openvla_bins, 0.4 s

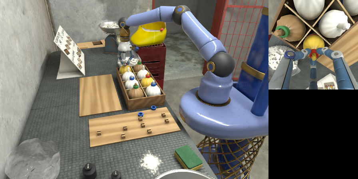R -58 -172 1237, 0 85 53, -91 21 -35, 20, tips 0 -16 146, 16 10 145, -17 10 146. Base. Camera 632, -1 -85 -53

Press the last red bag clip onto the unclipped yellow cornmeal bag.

128 131 129 128 128 128 9 128 128 128 129 129 129 128 128 128 128 128 128
